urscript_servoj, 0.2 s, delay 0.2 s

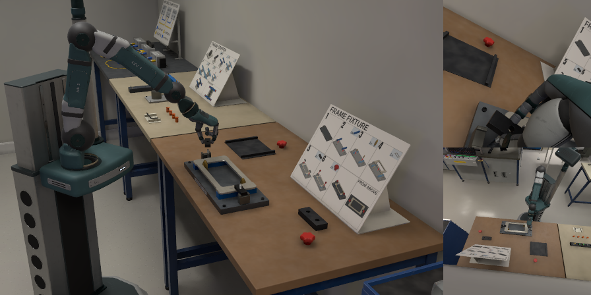R joints -44 2 129 11 15, 378 339 111, -8 13 -99, 85 53 0, 9, tips 16 29 124, 16 61 125, 7 45 63. Torso joints 549. Base. Camera 1358 -1151 807, -49 79 -38, 85 52 0
servoj([-0.7673, 0.0415, 2.2484, 0.1886, 0.2585])
rq_move(232)
set_thumb([0.016, 0.029, 0.124])
set_index([0.016, 0.061, 0.125])
set_middle([0.007, 0.045, 0.063])
set_torso([0.549])
set_base([0.000, 0.000, 0.0000])

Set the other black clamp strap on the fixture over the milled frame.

servoj([-0.7655, 0.0843, 2.2609, 0.1395, 0.2436])
rq_move(255)
set_thumb([0.016, 0.037, 0.122])
set_index([0.016, 0.053, 0.123])
